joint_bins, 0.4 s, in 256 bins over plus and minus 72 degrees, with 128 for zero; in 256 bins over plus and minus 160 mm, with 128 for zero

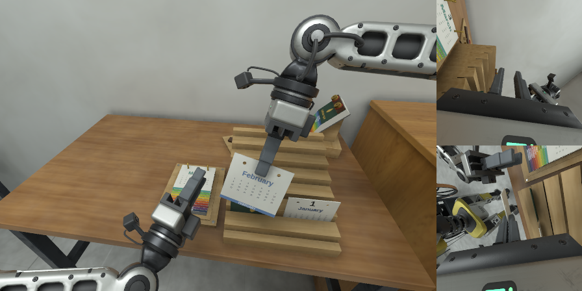R joints 120 65 -110 117 -53 81 -5, 340 -197 229, -17 37 -91, 78 -51 -36, 1. L joints 66 21 -113 111 118 62 -156, 418 -99 163, 67 -70 24, -25 8 96, 22. Torso joints 488. Base. Head -21 37. Camera 121 -31 476, 75 -28 -60, -35 -94 0

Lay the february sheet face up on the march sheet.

128 133 130 108 160 132 120 0 134 125 122 129 92 133 140 52 127 128 128 128 128 128
